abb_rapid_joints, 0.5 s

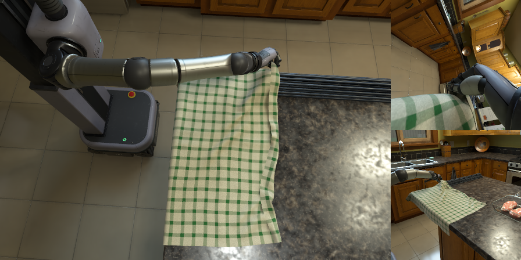R joints 111 13 41 50 -11 -14 -58, 750 -32 934, 50 4 -87, 61 70 38, 0, tips 14 37 105, 18 42 106, 3 39 105, -10 38 102. Torso joints 661. Camera 519 -581 1767, -2 32 -95, 100 7 0
MoveAbsJ [111.3,12.6,41.3,50.2,-11.5,-14.3,-57.9], vmax, fine, tool0;
g_MoveTo 0.0;
Set_thumb [13.6,36.7,105.1];
Set_index [18.3,42.3,105.6];
Set_middle [3.0,39.4,105.4];
Set_ring [-10.4,38.3,101.8];
Set_torso [661.1];

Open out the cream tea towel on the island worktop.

MoveAbsJ [111.9,8.1,40.3,41.6,-10.6,-20.2,-54.7], vmax, fine, tool0;
Set_thumb [19.1,78.6,76.7];
Set_index [14.1,16.2,90.5];
Set_middle [4.8,26.6,97.2];
Set_ring [-10.3,38.9,101.9];
